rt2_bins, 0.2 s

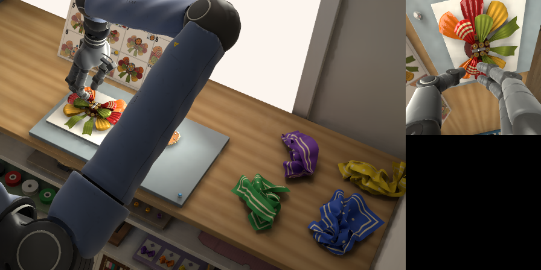R 705 132 77, -8 13 -99, -96 25 11, 24, tips 0 -28 177, 15 16 179, -15 20 178. Camera -436 -730 1416, 63 27 -73, 47 -88 8

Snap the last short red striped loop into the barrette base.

0 128 128 132 128 128 128 216 128 128 128 128 128 128 128 128 128
